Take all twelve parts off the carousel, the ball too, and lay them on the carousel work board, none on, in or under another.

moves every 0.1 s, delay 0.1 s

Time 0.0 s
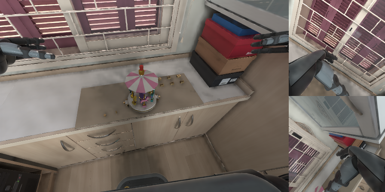C551 R590544342415534541552535578096t517487622i529606624m506607625r482607621e619581233 L418549338569538562569494428096t517513622i529394624m506393625r482393621e381590227

hold
R500498500 L500498500
R500493500e500493500 L500492500e500493500
R500486500e500485499 L500485500e500485499
R500479500e500479500 L500479500e500479500
R500474499e501477502 L500475499e499477502
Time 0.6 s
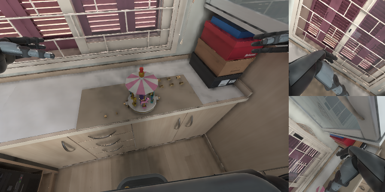C551 R590543342415534541552535578096t517487622i529606624m506607625r482607621e619580234 L418549338569538562569494428096t517513622i529394624m506393625r482393621e381589227

R500474500e501477502 L500474500e498476502
R500478500e501478501 L500477500e499478501
R500479500e500479500 L500479500e500479500
R500480500e500480500 L500480500e501480499
R500479500e500479500 L500480500e500480499
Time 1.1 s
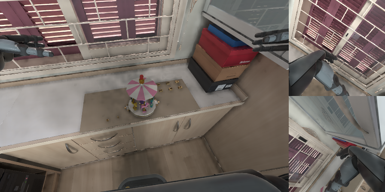C551 R590542342415534541552536578096t517487622i529606624m506607625r482607621e620580234 L418547338569538562569494428096t517513622i529394624m506393625r482393621e380589228

R500479500e500479500 L500479500e500479500
R500479500e500479500 L500479500e500479500
R500479500e500479500 L500480500e500480500
R500482500e500481499 L500482500e501482499
R500487500e498484497 L500486500e503484496
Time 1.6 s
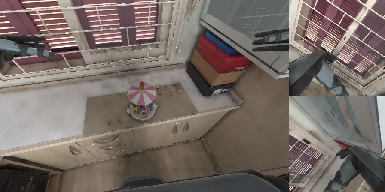C551 R590542342415534541552535578096t517487622i529606624m506607625r482607621e620580234 L418547338569538562569494428096t517513622i529394624m506393625r482393621e380589228

R500493500e498491497 Le502491496
hold
L500500500
R500499500
hold
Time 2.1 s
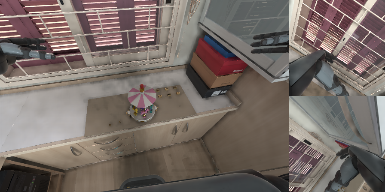C551 R590544342415534541552535578096t517487622i529606624m506607625r482607621e619581233 L418549338569538562569494428096t517513622i529394624m506393625r482393621e381590227

hold
R498500499 B501500499
R498500497 L501499501 B504500496
R498500495500499500500 L503500503500501500500 B508500492
R498500494 L505500505 B511500489
R498501494500499500500 L506500506500501500500 B513500488
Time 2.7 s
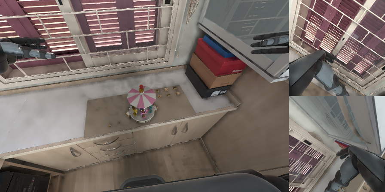C551 R589544340415534541552535578096t517487622i529606624m506607625r482607621e619582233 L419549339569538562568494427096t517513622i529394624m506393625r482393621e380589230

R496500493500498500500 L505500504500501500500 B513500487
R494499493 B512500488
R493499495500498500500 B510500490
R493499498500498500500 L498500497 B508500493
R493499501500498500500 L496500497 B505500496
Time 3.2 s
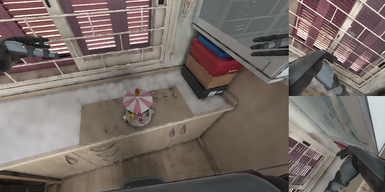C551 R587544336414534539550535579096t517487622i529606623m506607625r482607621e618583231 L420549340570538561567494426096t517513622i529394624m506393625r482393621e380589229

R494500503500498500500 L495500496500499500500
R495500503 L495499496500498500500
R496499501500499500500 L496499496
L498499497
hold
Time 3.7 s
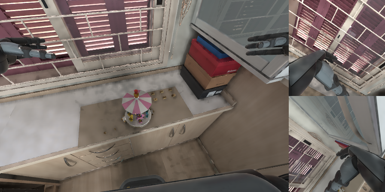C551 R584544338413534536547535581096t517487622i529606623m506607625r482607621e618582233 L418549338569538562569494428096t517513622i529394624m506393625r482393621e381589227

hold
hold
R500500500 L500500500
hold
hold
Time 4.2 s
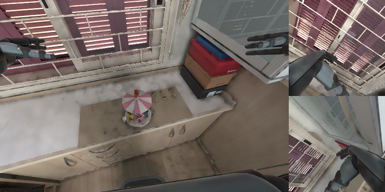C551 R584544338413534536547536581096t517487622i529606623m506607625r482607621e619582233 L418549338569538562569494428096t517513622i529394624m506393625r482393621e381590227

hold
Rr501494501
Rr503467498
Rr505439475
Rr504445454
Rr502469451
Rr500492472
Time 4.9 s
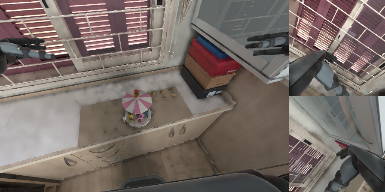C551 R584544338413534536547536581096t517487622i529606623m506607625r487543588e619582233 L418549338569538562569494428096t517513622i529394624m506393625r482393621e381590227

Rr500498491
Rr500500495
hold
Lr501507501
Lr503532498
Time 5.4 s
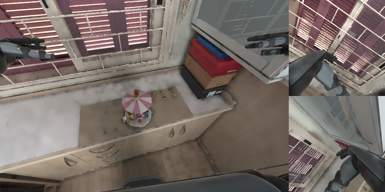C551 R584544338413534536547536581096t517487622i529606623m506607625r487540568e619582233 L418549338569538562569494428096t517513622i529394624m506393625r482393621e381590227

Lr505561475
Lr504557450
Lr502532453
Lr500508473
Lr500501492
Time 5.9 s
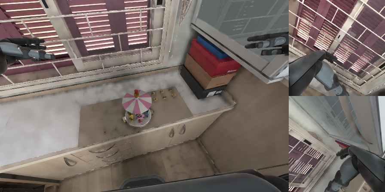C551 R584544338413534536547536581096t517487622i529606623m506607625r487540567e619582233 L418549338569538562569494428096t517513622i529394624m506393625r487460574e381590227

Lr500500495
Re498506505 Lr500499496
Re493517516
Re488525526
Re485526530
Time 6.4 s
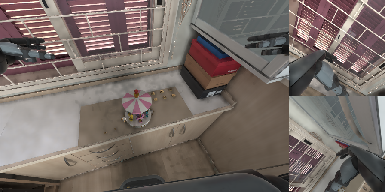C551 R584544338413534536547535581096t517487622i529606623m506607625r487540567e616588239 L418549338569538562569494428096t517513622i529394624m506393625r487460567e381590227

Re483524532
Re481522533
Re480519534
Re478517534
Re480512530
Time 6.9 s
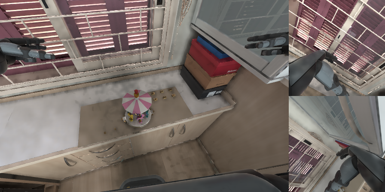C551 R584544338413534536547535581096t517487622i529606623m506607625r487540567e607598253 L418549338569538562569494428096t517513622i529394624m506393625r487460567e381590227

hold
hold
hold
R497507505499499499500t500502501i500499501m500498500e504499493 L501501500500501492500
R493515513498499498500t500508502i500496501m500496500r500500499e508497487 L501503502501502482500t500498501i500502501m500502500
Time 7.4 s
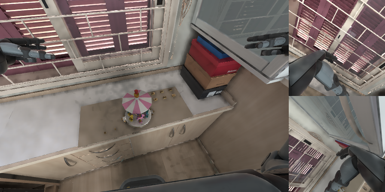C551 R584544338413534536547536581096t517487622i529606623m506607625r487540567e602601261 L418549338569538562569494428096t517513622i529394624m506393625r487460567e381590227

R488525520496499497500t500502501i500499501m500498500r500499500e505498489 L501504504501502473500t500492502i500504501m500504500r500500499
R483533525495498495500t500503501i500495501m500495500r500499500 L501505505501503465500t500498501i500502501m500502500r500500499
R476538528495496493500t500504500i499494500m500495500 L501508504502503458500t500492502i500505501m500506500
R471540528495495492500t500507500i499492500m500493500 L501510504502503452500t500500501i500502500m500503500r500500501
R466541525495494491500i499494499m500495500r500501500 L502510503502504450500m500502500r500500501e553540499
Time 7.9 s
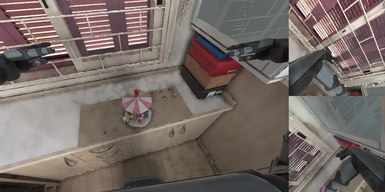C551 R576559349415543529546538580091t517493624i528599626m506601625r487540567e604601257 L419550340581494559553461424094t517508623i529398625m506397625r487460566e393604227

R461541522495494489500t500504500i500497499m500493500 L503511502502504449500t500501500e559536500
R457538520496493488500t500506500i500496500 L503511502502504449500i500501500m500501500e562529499
R453535517498492488500t500507500i500495500m500493500 L504511502501505449500t500497500i500503500m500503500e555520494
R449533514499491488500i499494500m500495500 L506513501499507451500t500491502i500505501m500504500r500500499e532509484
R448531510499490487500t500507500i499493500m500493500 L507514501497508453500t500499500i500502500m500502500r500500499e514502479
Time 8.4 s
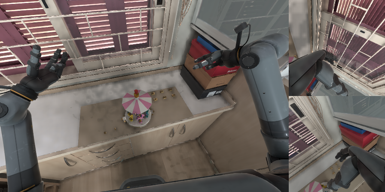C551 R552583361424563512542535584070t517504623i527590625m506591625r487541567e604598265 L419554341538423552487440421087t517505624i528402625m506401625r487460567e425622223

R446527505500489486500m500490500 L509518502494510455500t500498500i500502500m500502500e508500481
R445525501502488485500t500508500i499493500m500493500 L512521504491512458500t500484501i499508501m500509500r500500498e508500486
R443524497503487484500t500510500m500495500 L514521506488513461500t500501499i500501500m500502500r500500501e505499489
R443521493504487485500t500511500i499493500m500495500 L513517506488512466500t500501499i500503500m500504500r500500501e499498492
R440517489506486484500t500509500m500495500 L509511504491508471500t500505498i500501499e501500495
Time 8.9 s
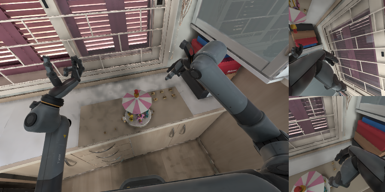C551 R523598361443582498530523593049t517515623i527580625m506581625r487541567e597595281 L424564343484424563431463438073t517496625i528407625m506407625r487460566e428621216

R440511486508485484500t500503500i500495500m500495500 L504506503494503478500t500499499e507502498
R446506483508486486500t500502500i500495500m500495500 L501502502497500488500t500491501i500503500m500506500r500500499
R454503482508487488500t500505499m500497499 L501500500499500496500t501478500i499510500m500511499r500500497
R465502485507490490500t501522495i499489498m500489497r500500498 Lt500501500i500499500m500499500r500500501
R475501488505493493500t500501500i500498500m500499500r500499500 Lr500500501
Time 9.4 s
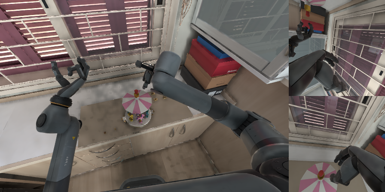C551 R495603353468595500509503600033t517523623i526573625m506573624r487541567e585592295 L425567345468436570420479444055t517486625i527415625m506416624r487460565e430622215

R487500493502496497500t501513497i499492498m500492498r500500498
R496500498t499488503i500504501m500504502r500500501 Li500498500m500498500
Rt499491502
Rt499489502
L499500500499499499500t500499500i500502500m500501500
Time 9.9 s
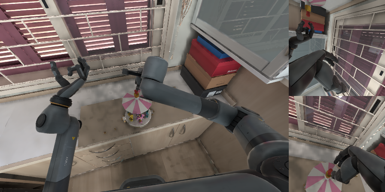C551 R490604351472596501505500600031t517524624i526571625m506571625r487540566e582592296 L425567345468436570420479444073t517498624i528409625m506409625r487460567e430622215

Ri500501500 L498500502497497495500t500493500i500503500m500504500r500500499
L498502505494495489500t500499500i500501500m500502500r500500501
L497505510489494480500t500494500i500503500m500504500r500500499
L497509513485494470500t501483499i499510500m500509499r500500497
L501512514485499460500t500499500i500501500m500501500r500500501
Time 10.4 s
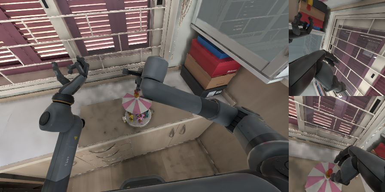C551 R490604351472596501505500600034t517522624i526572625m506572625r487540566e582592296 L423569347453450573421487440066t517494624i527411625m506412625r487460567e425621217

L507514514487505453500t500492500i500505500m500504500r500500499
L511513514488507450500t499508500i500497500m500497501r500500502
L513512513488507450500t500503500i500501500m500501500e511505520
L515514513489511450500m500499500
L515517513489515451500t500500499i500502500m500501500
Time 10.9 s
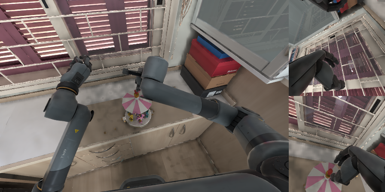C551 R490604351472596501505500600034t517522624i526572625m506572625r487540566e582592296 L427579356449525582431546443058t517490624i527416625m506416625r487460566e420621229

L514521511485515453500t500495500m500502500
L517524507480514455500t500499500m500501500
L522526502473514458500t500501500
L526526498468514463500e483492518
L529527495467513470500
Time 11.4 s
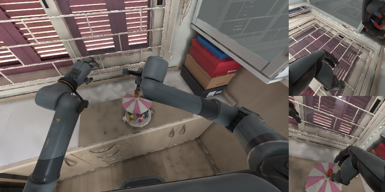C551 R490604351472596501505500600034t517522624i526572625m506572625r487540566e582592296 L440593360513573567468567433055t517489624i527417625m506417625r487460567e413617236

L531530494467513476500
L532532498469513482500
L534534502470513486500
L535535503472513489500
L534534502475513490500
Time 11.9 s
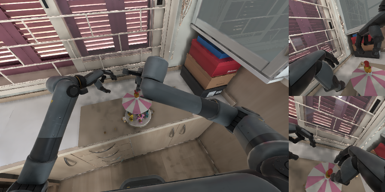C551 R490604351472596501505500600034t517522624i526572625m506572625r487540566e582592296 L457609357551585515470534411056t517490624i527417625m506417625r487460567e410614248

L528526500480510492500
L520516499486507494500
L510508499493503497500
L503502500
hold
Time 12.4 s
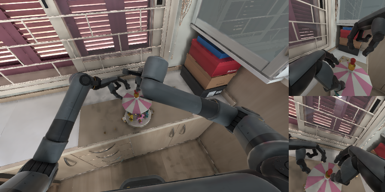C551 R490604351472596501505500600034t517522624i526572625m506572625r487540566e582592296 L470621355562576479458509410056t517490624i527417625m506417625r487460567e414612259

L500500500500500500500
hold
R500501500500500499500 L501501500
R498508500500500496500 L507505500
R495515500500500494500 L514510500
R494519500500500492500 L517514500
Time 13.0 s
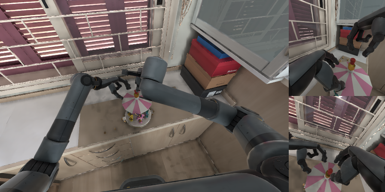C551 R490606351476597501505500600034t517522624i526572625m506572625r487540566e581592297 L473623356562576479458509410056t517490624i527417625m506417625r487460567e415612259

R494518500500500492500t500503500i500497500m500497500 L516515500
R495515500499500493500t500506500i500495500m500495500 L511513499
R496512500500500494500m500495500 L505510499
R497507499t500505500i500495500m500494500 L502505499
R499502500t500504500i500495500m500494500 L501503499
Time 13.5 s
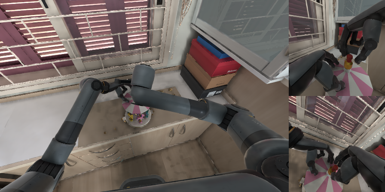C551 R488614351488599501504500600025t517526624i525568625m506568625r487540566e576592299 L478629356562576480459509409056t517490623i527417625m506417625r487460567e418614259

Rt500504500i500495500m500494500
Rt500504500i500499500m500494500
Rt500505500m500499500
Rt500505500 Lt499499500
Rt500503500m500501499
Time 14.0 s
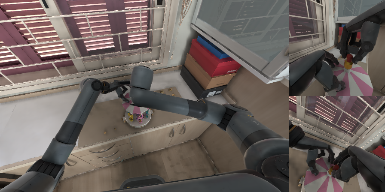C551 R487615351489599501504499600014t517532624i525565625m506561625r487540566e576593300 L478629356562576480458509410057t518490623i527417625m506417624r487460567e418613259

Rt500503499i500496499m500495498
R500498500t501505498i500494499m500493498r500500497 Lt498499500
R499495500t501504498i500495499
R499491499r500500497
R500487499500500500500t501505499r500500497
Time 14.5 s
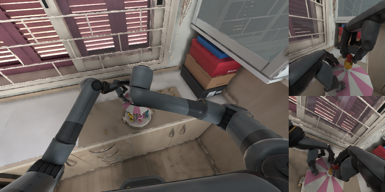C551 R487613351489599501505499600012t517534623i525564625m506561626r487540564e576592300 L478629356562576480458509409057t517490623i527417625m506417624r487460567e418613259

R499485499t500506498m500494497r500500497 L501503499
R499485500i500497499r500500497
R499491500t500503499i500498499r500500497 Lt498498501m500501501
R500501501m500499500 L500500501
Ri500499500r500501498
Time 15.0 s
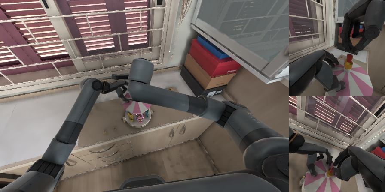C551 R487608351489599501505499600001t517540621i525559623m506555623r487540559e575591302 L478629356562576480459509409056t517490624i527417625m506416625r487460567e418613259

Rr500501498 Lt498498500m500501500
Rm500499500 Lt498498499
Rt500501500i500499500r500501499 Lm500500499
R500500500r500501499 Lt499501499
Rt499497502i500500501m500499501r500499510 Lt501497500i500502500m500502500r500500499
Rt499498502i500498501m500498501 Lt501500500i500500499m500499500r500500501
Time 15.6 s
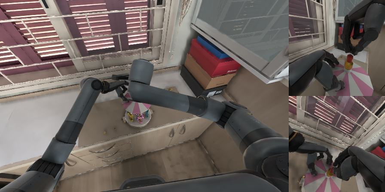C551 R487608351489599501505500600000t517541621i525558624m506554623r487542557e575591301 L478629356562576479458509409055t516489624i527417625m506418625r487460567e418613259

Rt500499502r500499508 Lt501500500i500499500r500500501
Rt500503501i500495500m500497501 Lr500500501
Rt500502500m500501500
Rt500492500i501506500m500509500 L501501499r500500499
R500500501t500486500i501513500m500515500 L501503498
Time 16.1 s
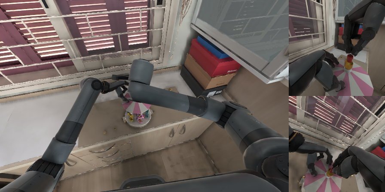C551 R487608351489599501505500600000t517540624i524555625m506552625r487541567e575591301 L478629356562576479458509410056t517490623i527417625m506417625r487460567e418613259

R500503502t500482500i502517500m500518500
R500508502
R501512501 L501503500500500501500
R501513500 Lm500501500
R501512500
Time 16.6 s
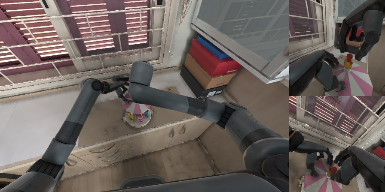C551 R487612352489599501505500600034t517522624i526572625m506572624r487541567e575592300 L478629356561577480458509410057t518490623i527417625m506416624r487460566e418613259

R500510501
R500507502
hold
Lt498499501m500501501
Rt500504500i500497500m500497500
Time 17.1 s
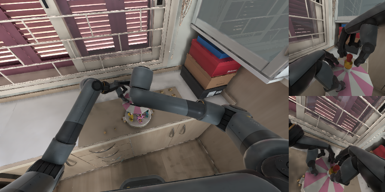C551 R487616352489599501505500600034t517521624i526572625m506572624r487541567e575593299 L478629356561577480458509410057t518490624i527417625m506417625r487460566e418613259

Rt500506500i500495500m500496500 Lt498498500
Rt500506500m500496500
Rt500505500i500495500m500496500
Rt500504500i500495500m500496500
Rt500504500i500495500m500496500 Lm500502500
Rt500504500i500495500m500496500
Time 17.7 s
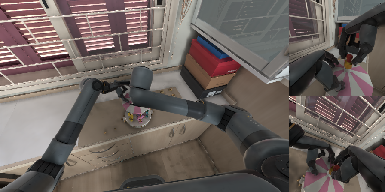C551 R487616352489599501505499600021t517529624i525565625m506566624r487541567e575593299 L478629356561577480459509409057t517490624i527417625m506416625r487460566e418613259

Rt500504500i500495500m500496500 Lt498498500
Rt500505500i500495500m500496500
Rt500500499i499495500m500496500
Rt500499500i500500499m500496501
Ri500500499m500496500 Lt498497500
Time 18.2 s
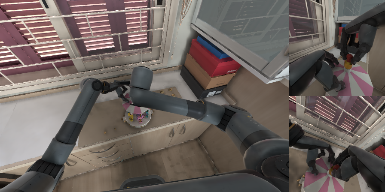C551 R487616352489599501505499600011t517532624i525559625m506560624r487541567e575593299 L478629356561577480459509409057t517490624i527417625m506417625r487460566e418613259

Rm500495500
Rt500502500m500499500
Rt501506499i500498500m500498499r500500499
Rt501510497i500496499m500496498r500500497 Lt497497499m500502499
hold
Rt500507498i500496499m500495498r500500497
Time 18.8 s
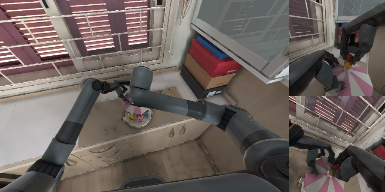C551 R487616352489599501505499600009t517533623i525559624m506558625r487541564e575593299 L478629356561577480458509409057t517490623i527417625m506417624r487460566e418613259

Rr500500497
Lt498496500m500503500
Rr500500497
R500499500
R501496500 Lm500503501
R501493500r500501498
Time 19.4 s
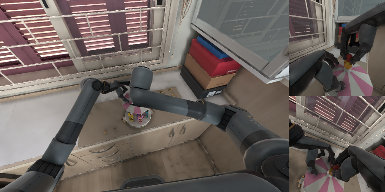C551 R487616352489599501505499600009t517533624i525559625m506557625r487541560e575593299 L478629356561577480458509409057t517490623i527417625m506417624r487460566e418613259

R500489500
R500488501i500495498m500498499
R500486502r500501499
R500487501
R500492500 Lt498496501
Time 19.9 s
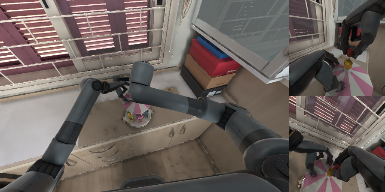C551 R488609352489599501504499600008t516533623i525559624m506556624r487542558e574591301 L478629356561577480459509409057t517490623i527417625m506417625r487460566e418613259

hold
R500500501
Lm500503499
hold
Lt498496499
hold
R501501502
Lm500501500
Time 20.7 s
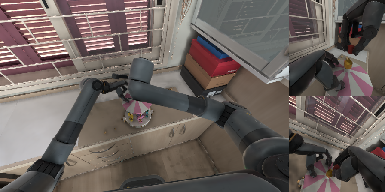C551 R487608352489599501505499600008t516533623i525559624m506556624r487542558e574591302 L478629356561577480458509410056t516489624i527417625m506418624r487460566e418613259

hold
Lt499497500
Lt499496500
R504501505500501500500 L499498501t500497500
R511501511500503500500e508496500 L496491502t500493500i500502500m500503500r500500499
R521500518500505501500t501503499i500499500r500500501 L495484504502502500500t501490499i500505499m500504499r500500497
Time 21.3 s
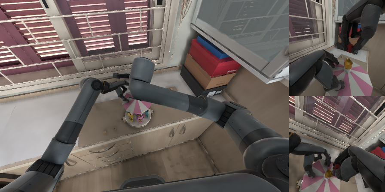C551 R489608354489599501506499600004t516536623i524557624m506555624r487542558e575591301 L478628356561577479458509410053t516487624i527417625m506419624r487460566e418613259

R530498524500506501500r500499502 L496481503503507500500i500505499m500504499
R536498527500507501500i500498500 L498484502505512501500t500503500i500502500m500500501r500500501
R538499528501508501500t500505499i500497499 L500489501507516502500t500506500m500499501
R539500531501509501500r500500499 L501492501508519502500t500506501
R538500534501509501500i500496499r500501499e514492497 L501493501508520502500t500502500i500501500m500501500r500500501
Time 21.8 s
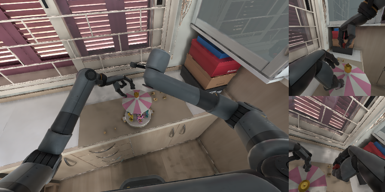C551 R508608369487599503520499598006t517535623i525560625m506555624r487541559e584588298 L476620357553580474438517423048t517485623i527421625m506421624r487460566e415608267

R538501535501508501500 L501492500509521503500
R538503534501508501500 L502492499509521503500t500499500
R536507533501508501500t501506498i500495498m500498499r500500499 L503492499509521502500
R535511533501509501500t501507498i500494498 L504493499509521502500
R533520530501509501500t501508498m500497499 L504493499509521503500i500501500
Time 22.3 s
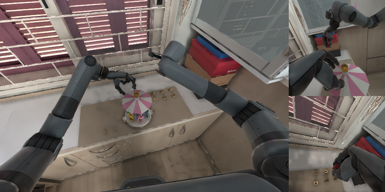C551 R529611388486599506536499593006t517535623i525560625m506555624r487542558e588586298 L477616356538588470413524457047t517485623i526422625m506422624r487460566e416600279

R529531524501508501500r500501499 L505493498508521503500
R523540518501508501500e499507496 L505493498508521503500t500497500i500501500m500501500
R517546512501509501500 L505493498509521503500t500493500i500503500m500503500r500500498
R511549507501509501500 L506494497509521502500t500498500i500501500m500501500r500500501
R505552504501509501500 L507495497509521502500t500501500r500500501
